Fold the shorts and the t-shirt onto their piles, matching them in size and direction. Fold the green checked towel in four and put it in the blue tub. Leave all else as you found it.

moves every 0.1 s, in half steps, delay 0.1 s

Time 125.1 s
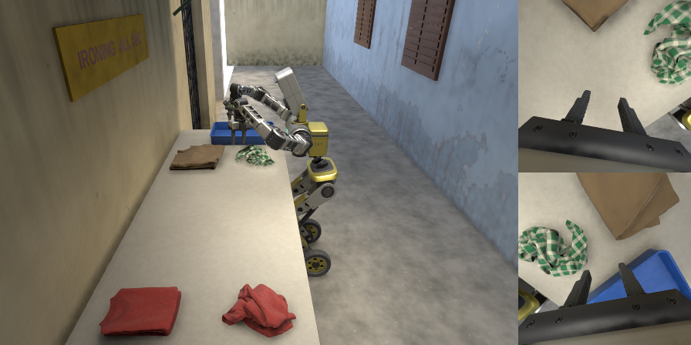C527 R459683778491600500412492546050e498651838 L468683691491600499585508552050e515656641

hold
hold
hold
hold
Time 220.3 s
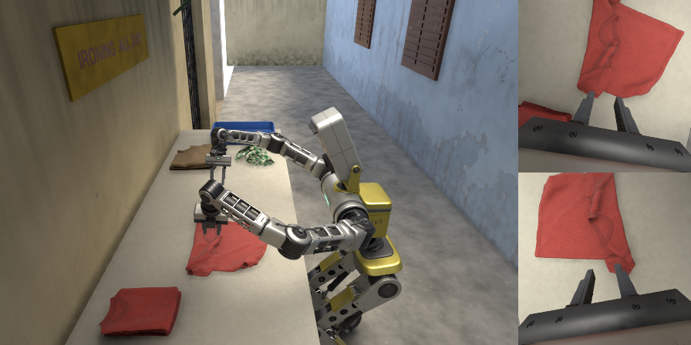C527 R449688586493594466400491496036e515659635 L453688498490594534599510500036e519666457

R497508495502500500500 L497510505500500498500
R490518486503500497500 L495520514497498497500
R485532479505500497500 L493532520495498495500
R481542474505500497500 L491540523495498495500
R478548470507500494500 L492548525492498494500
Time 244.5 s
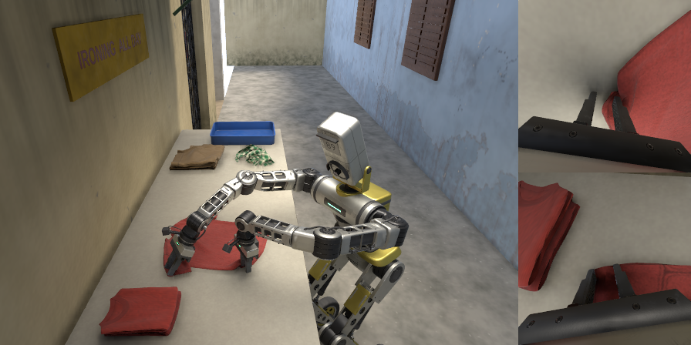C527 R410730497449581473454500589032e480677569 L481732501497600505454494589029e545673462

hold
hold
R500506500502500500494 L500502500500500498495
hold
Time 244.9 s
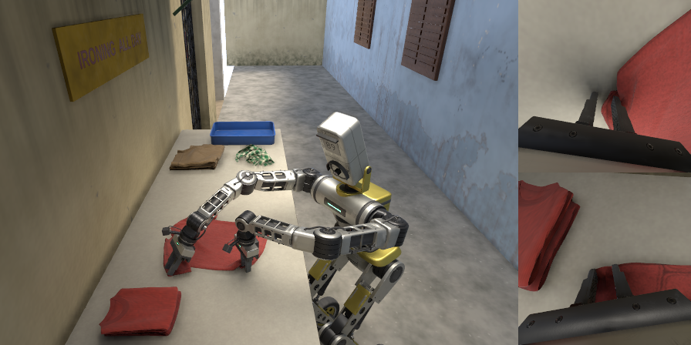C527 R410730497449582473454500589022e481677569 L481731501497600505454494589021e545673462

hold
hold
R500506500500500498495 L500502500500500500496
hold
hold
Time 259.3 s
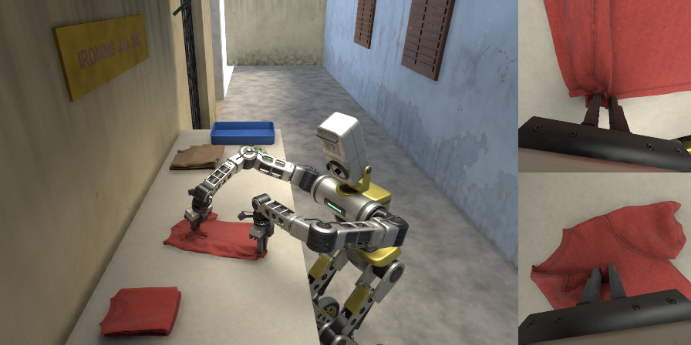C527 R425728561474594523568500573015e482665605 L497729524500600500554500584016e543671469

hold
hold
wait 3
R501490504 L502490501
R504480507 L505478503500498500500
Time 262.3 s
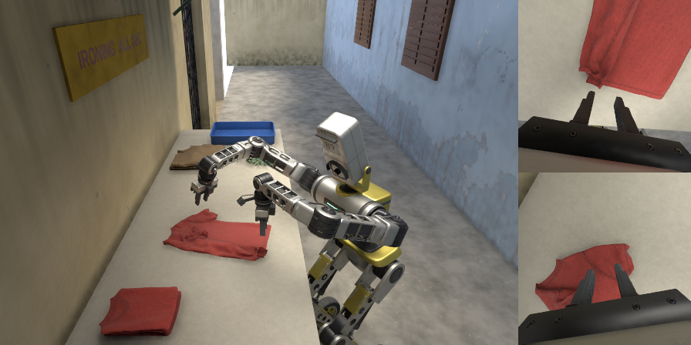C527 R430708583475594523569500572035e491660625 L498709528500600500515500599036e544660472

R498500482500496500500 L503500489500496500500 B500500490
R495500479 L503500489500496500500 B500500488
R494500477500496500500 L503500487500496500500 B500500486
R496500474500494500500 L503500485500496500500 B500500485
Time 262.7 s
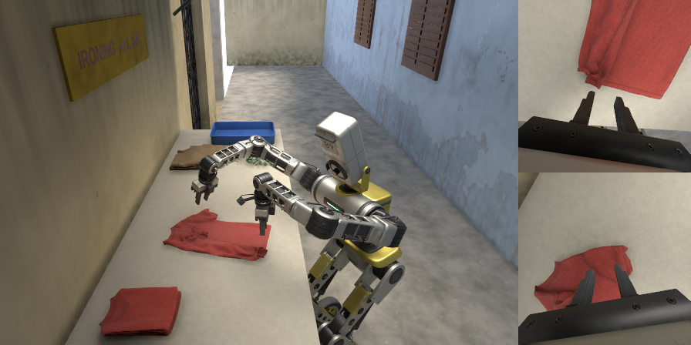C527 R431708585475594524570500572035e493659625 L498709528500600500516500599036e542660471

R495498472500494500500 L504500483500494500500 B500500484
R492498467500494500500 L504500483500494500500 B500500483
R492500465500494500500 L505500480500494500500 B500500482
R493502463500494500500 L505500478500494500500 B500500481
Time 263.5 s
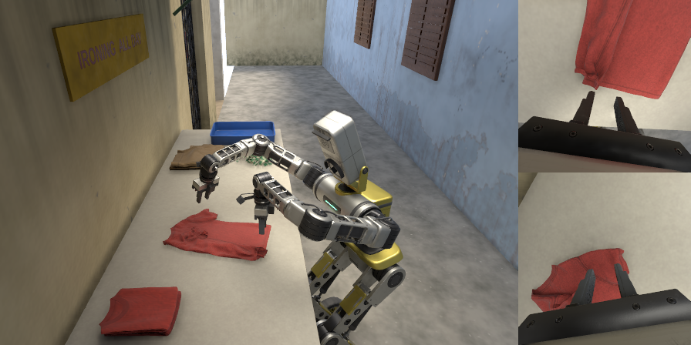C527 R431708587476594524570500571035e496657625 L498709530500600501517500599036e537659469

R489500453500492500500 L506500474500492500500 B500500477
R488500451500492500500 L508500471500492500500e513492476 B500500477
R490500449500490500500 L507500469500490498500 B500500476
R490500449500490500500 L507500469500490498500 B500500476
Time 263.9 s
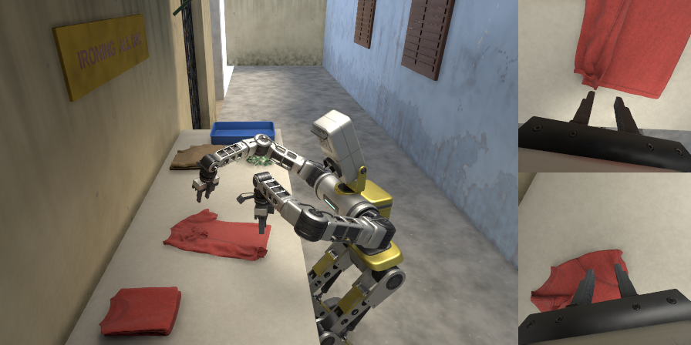C527 R432708588476594525571500571035e498657623 L498709530500600500517500598036e532658467

R487500448500492500500 L508500471500492500500 B500500476
R487500446500490500500 L507500469500492500500 B500500476
R489500447498490500500 L507500469500490500500 B500500476
R490500449498490500500 L507500469500490500500 B500500476
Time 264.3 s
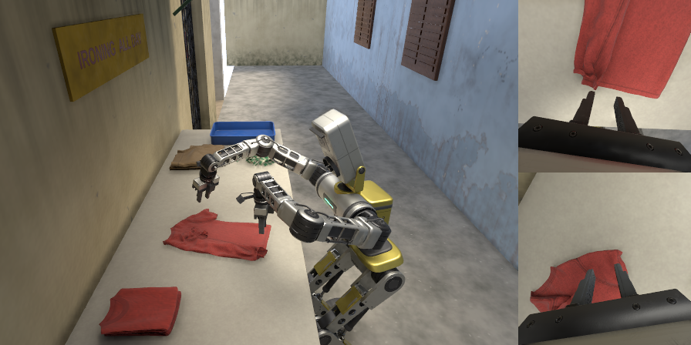C527 R432708589476594524571500570035e501657621 L498709531500600500518500598036e529658466

R487500448500490502500 L507500469500492500500 B500500477
R487500448500492500500 L507500469500490500500 B500500477
R490500449500492500500 L507500469500490500500 B500500477
R490500451500490500500 L506500472500492500500 B500500478
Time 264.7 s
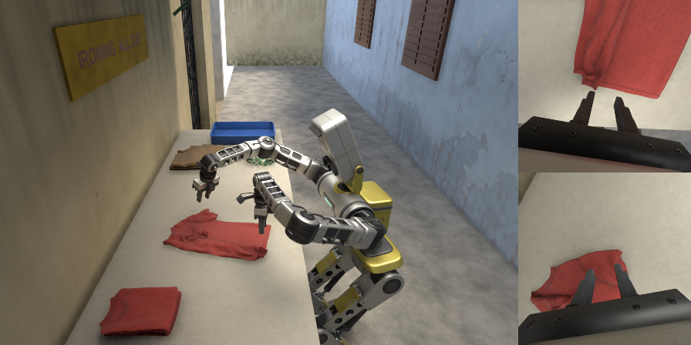C527 R432708589476594524571500570035e503658618 L498709531500600500518500598036e525659464

R488500451500490500500 L506500472500492500500 B500500479
R488500451500492500500 L507500469500492500500 B500500480
R491500453500492500500 L506500472500492500500 B500500480
R491500455500492500500 L506500474498492499500 B500500481
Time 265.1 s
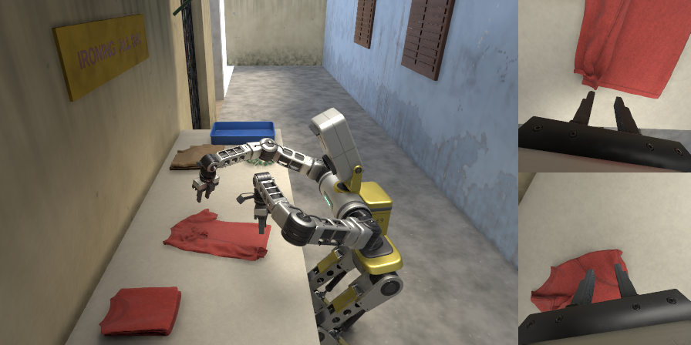C527 R431708588476594524571500570035e504659616 L498709530500600501518499598036e523659463

R490500457500492502500 L507500476498492499500 B500500483
R490500457500492502500 L505500476500492500500 B500500484
R491500461500492500500 L505500476500492500500 B500500485
R492500465500494500500 L505500480500494500500 B500500486
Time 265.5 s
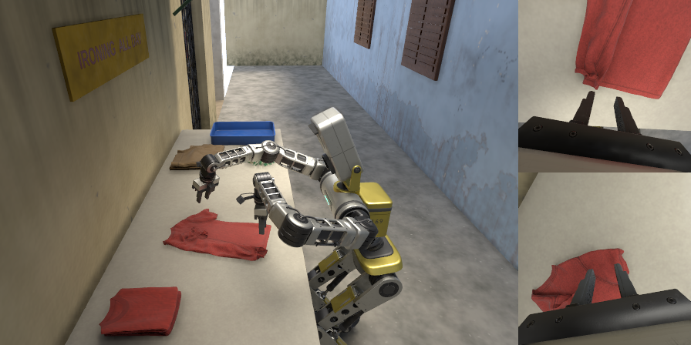C527 R431708587476594524570500571035e506661611 L498709530500600500517500599036e520659461

R492500467500494500500 L504500483500494500500 B500500488
R494500468500494500500 L504500483500494500500 B500500489
R495500472500496500500 L504500483500496500500 B500500490
R494500477500496500500 L503500487500496500500 B500500492
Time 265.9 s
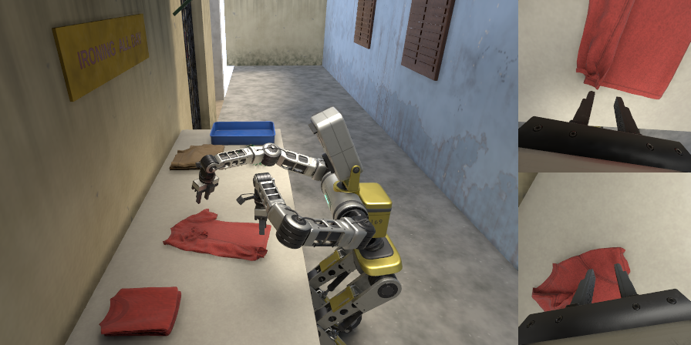C527 R431708586476594524570500571035e508662607 L498709529500600500516500599036e519659460

R495500479500496500500 L503500487500496500500 B500500493
R495500481500496500500 L503500489500496500500 B500500495
R496500484 L502500491 B500500497
R497500488500498500500 L501500494500498500500 B500500498
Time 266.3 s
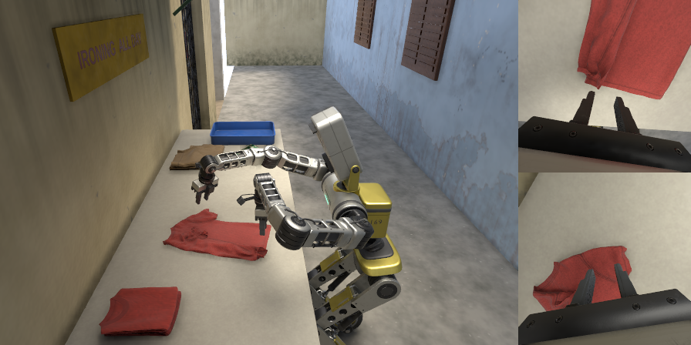C527 R431708585476594524569500572035e508663605 L498709528500600500515500599036e519660459

R498500490 L501500494
R498500492
R499500494 L501500498
hold
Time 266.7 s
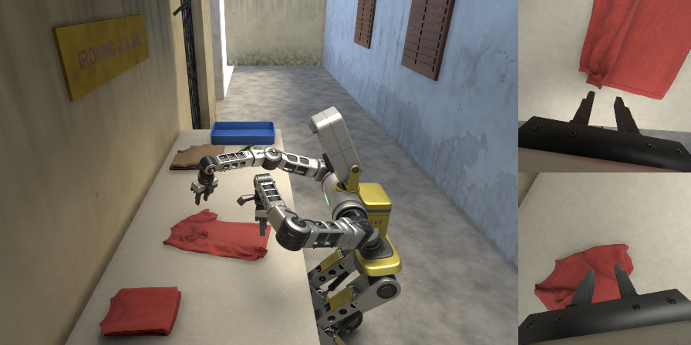C527 R430708583476594524569500572035e508664602 L499709527500600500515500599036e519660458

R500500500500498500500 L500498500500498500500
hold
L500500500
R500500500
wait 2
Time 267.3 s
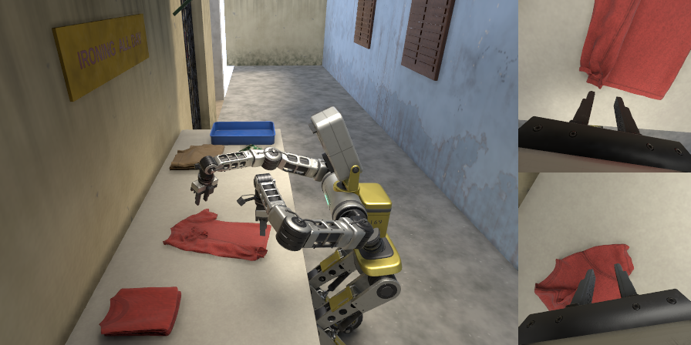C527 R430708583475594524568500573035e508664602 L499709527500600500514500599036e519660458

R502500500 L502500500
R506500499 L506500499 B502500499
R510500498 L512500499 B505500498
R514500499 L516500498 B509500497
R519500495 L520500497 B511500497
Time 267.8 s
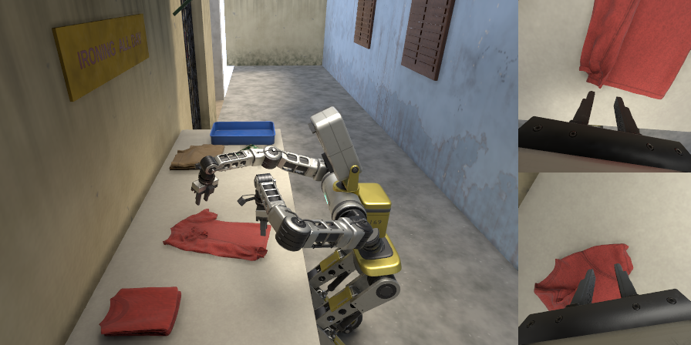C527 R431708583475594524569500573035e507663606 L499709527500600500515500599036e517660458

R523500494500498500500 L524500496500498500500 B512500496
R527500491 L528500497 B513500496
R527500493 L530500497 B514500495
R527502491500498498500 L530500495500498500500 B514500495
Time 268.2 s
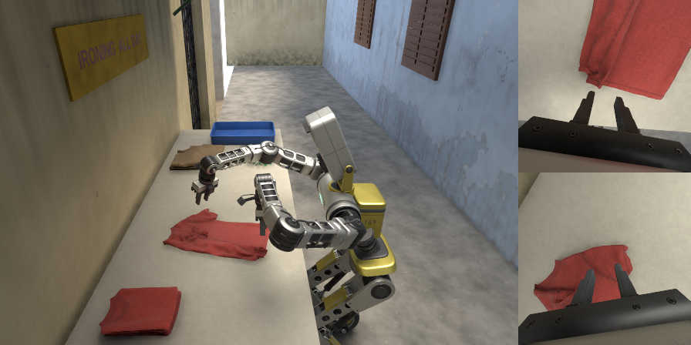C527 R431708584475594524569500573035e503659613 L499709528500600500515500599036e511659457

R527500491 L528500495 B514500496
R524498490 L527500493 B513500496
R520500489500498500500 L523500494500498498500 B511500496
R517500492 L519500495 B509500497
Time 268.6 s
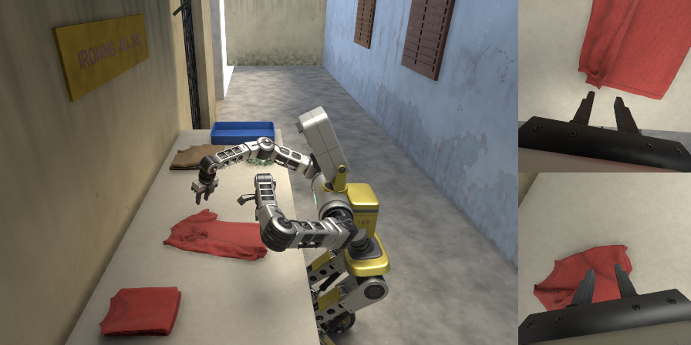C527 R431708584476594524569500572035e500657617 L498709528500600500515500599036e506658456

R511500495 L514498497500498500500 B506500498
R505500495 L507500496 B504500499
R501500496500498500500 L503500497
R499500494 L501500498
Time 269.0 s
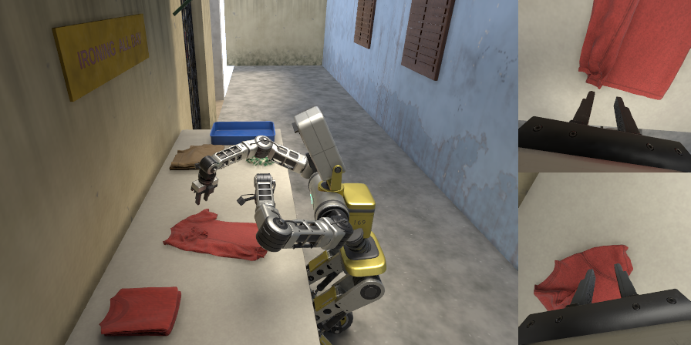C527 R430708584475594524569500572035e498657618 L498709528500600500514500599036e504658456

hold
hold
hold
R501500504 L503500512
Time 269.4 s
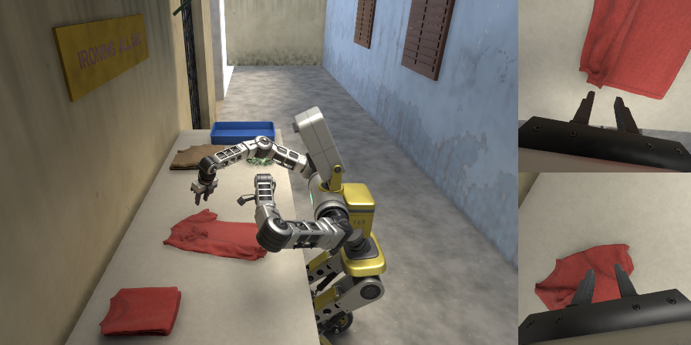C527 R430708583475594524568500573035e498657618 L499709527500600500514500599036e504658456

R501502506500502500500 L504500524498500500500
R500504510 L505502538496502501500
R501506514500502500500 L507504548496502501500
R504508517500504500500 L507504556494502501500
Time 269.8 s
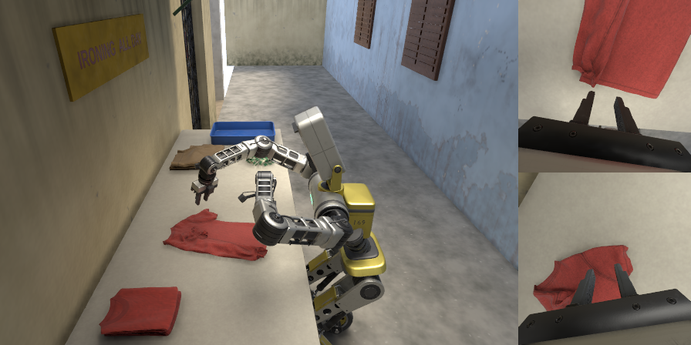C527 R431709585475594524569500572035e498657619 L500709535500600498515502599036e500656464

R505512519500504500500 L509506562494502501500
R503514522500504500500 L509508564494504501500
R503518522500504500505 L509510562494504501500
R504520524500504500500 L509514562494502501500
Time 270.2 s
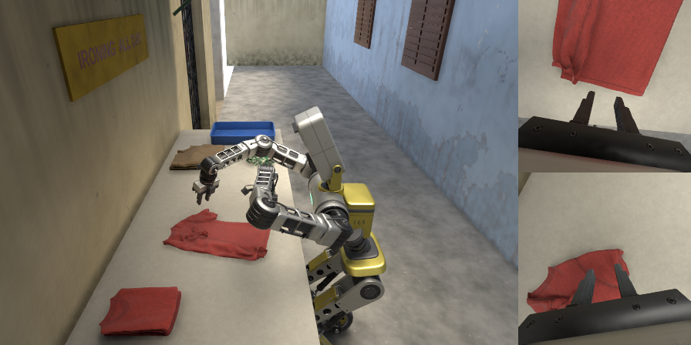C527 R431712590476594525572500570035e499658623 L502711549498600492518508598036e496653481

R506522523500504500500 L509516562494502501500
R504524526500506500500 L508522560494502501500
R504526526500506500500 L507530556494502501500
R504528524500506500500 L508538550492502502500
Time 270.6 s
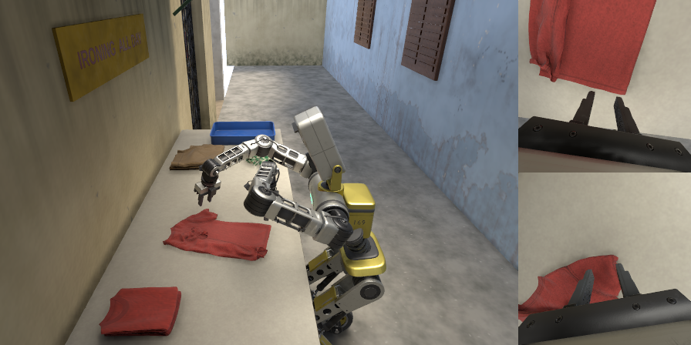C527 R432716594477594526574500567040e499659627 L503715560498599488519512597036e494653494

R505532521500504500500 L506544542494502501492
R506538517500504500500 L505548528496502501500
R504540509 L504548516498502500500
R501534504500502500500 L502540508
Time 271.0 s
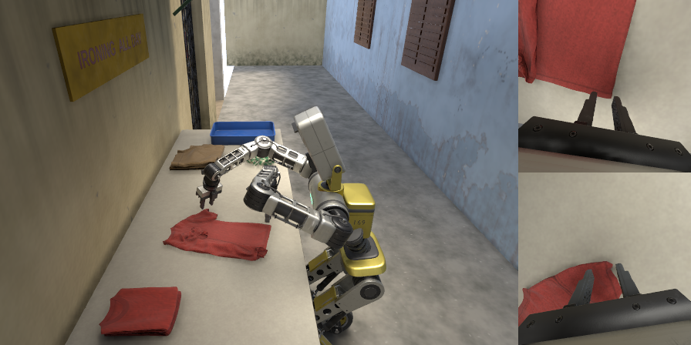C527 R433725599478594526576500565040e499663631 L505726569497599483520517596028e493658508

R500526502 L500530502500500500500
R500514500 L500516500
L500504500
hold
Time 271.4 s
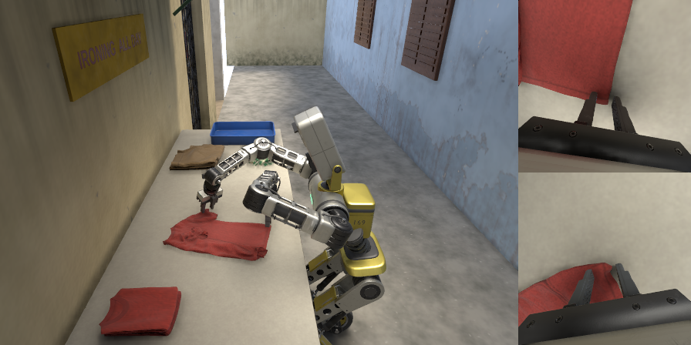C527 R433729599478594526577500564040e499664631 L505730569497599483520517596028e493660509

R500500500
hold
R500504500 L500502500
R500506500 L498504500
R500510502 L498506500
R500512500 L498508500
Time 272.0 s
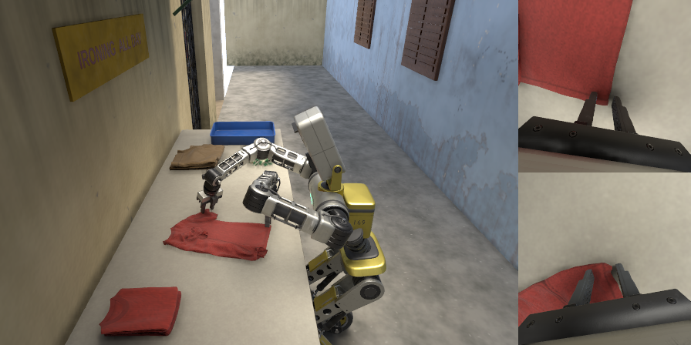C527 R433730599478594526577500564040e499665631 L504731569497599483520517596028e493660509

R500512500 L498508500
R500508500
R500508500 L498506500
hold
hold
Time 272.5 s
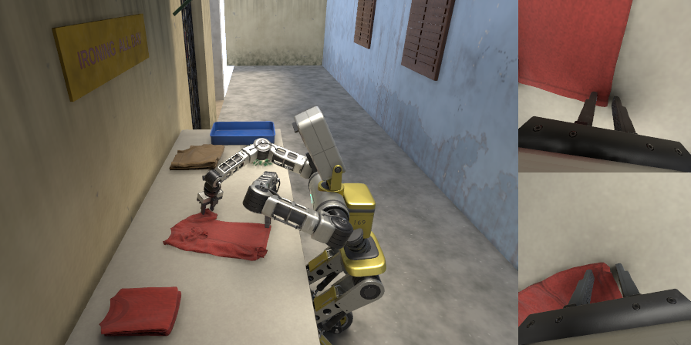C527 R433731599477594526577500564040e499666632 L504731569497599483520517596027e493661510

R498508499500500498494 L498506499500500500497
R497508497500500498489 L497506497498500500494
R497506497 L497506497498500500500
R498508499501500498493 L497506495498500500497
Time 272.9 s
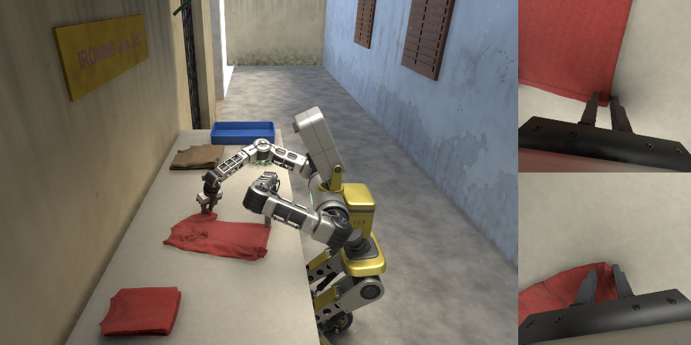C527 R433731599477594526577501564029e498666631 L504732569497599483520517596021e492661509

R497508497
R497508497500500498495 L498504492498500500495
R495508497 L498506490
R497508497500498498494 L498504492498500500497
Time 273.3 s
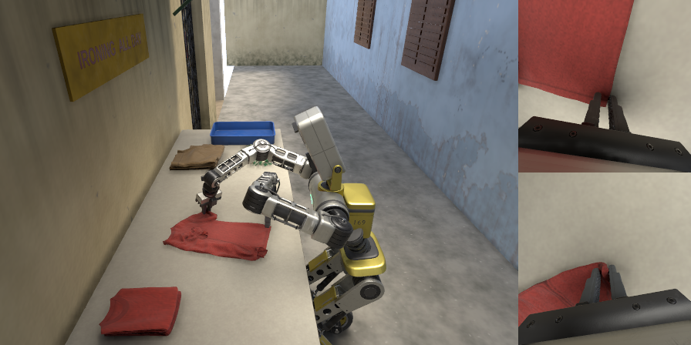C527 R432731598478594526577500564017e498666630 L504732569497599484520517597015e492661509

R495508497
R497508497502500500495 L496504493498500500494
R494508493502500500495 L495506489498500500494
R492508492 L497504488500500500495
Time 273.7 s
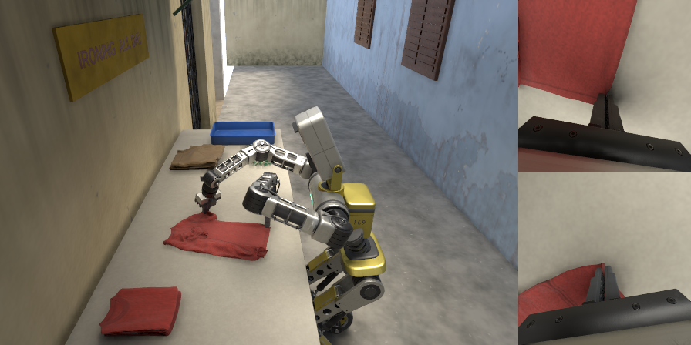C527 R431731597478594527576500564004e497666629 L504732567496599483520517596004e492661508

hold
hold
hold
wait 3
R499500496498496500500 L499500496
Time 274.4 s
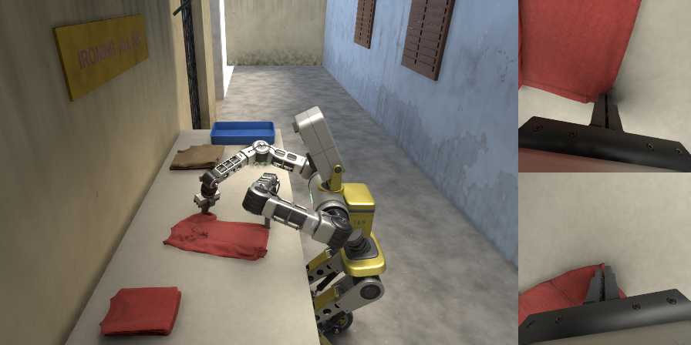C527 R431731597478594527577500564004e497667628 L504732566496599483520517596002e492661507

R498490492500492500500 L499494494502500500500
R497478488500488500500 L499486494506500499500
R498468484500484500500 L499480494510500498500
R497464480500478502500 L498478490510500498500
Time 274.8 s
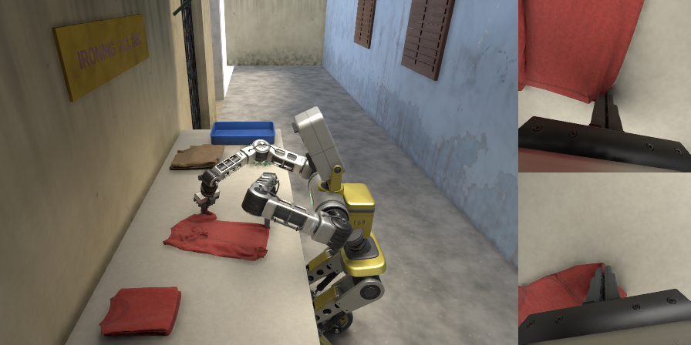C527 R430727594476594524570500571004e498665628 L504729565497599487520513597002e492660503

R494462475502476501500 L497478488510500498500
R492464469502476501500 L497480486512500497500
R494468465500474502500 L496484484512500497500
R493470463500474502500 L498486482512500497500
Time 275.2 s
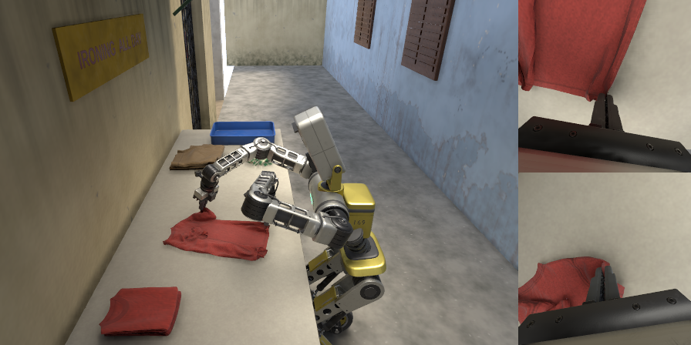C527 R429719588470593520556500583004e498662626 L503725562499600496520504598002e492659494

R493470463500476502500 L498486482512500497500
R493472461500478502500 L496486483510500498500
R493476461500478502500 L496488483510500498500
R492476459500478502500 L498488482510500498500
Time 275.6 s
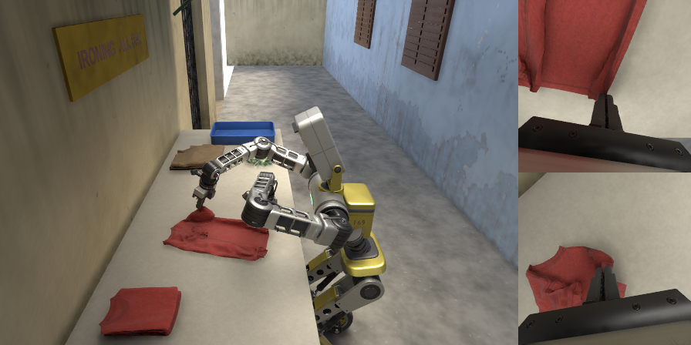C527 R427713579465593515540500592004e498660622 L502722558501600504520496598002e492660485

R492478459500480502500 L497490480510500498500e509496461
R492486457500480502500 L495494481510500498500e509502459
R491494455500478502500 L495498479510500498500
R491504453500478502500 L497504478510500498500
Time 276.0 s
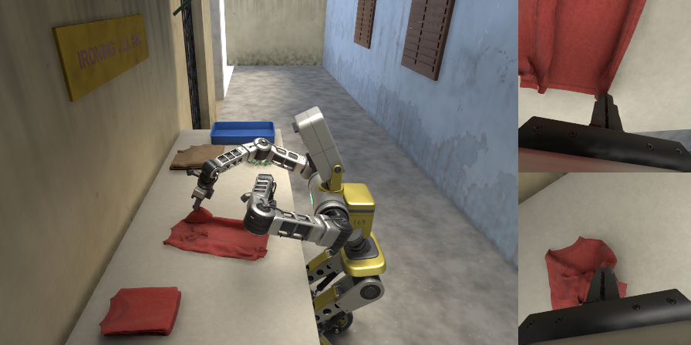C527 R425710570462592510524500597004e497660616 L501720554502599512520488597002e494661476

R491510453500478502500 L497506480510500498500
R491514455500476502500 L495508479512500497500
R491516455499474504500 L495510479512500497500
R493518454499474504500 L495510481512500497500
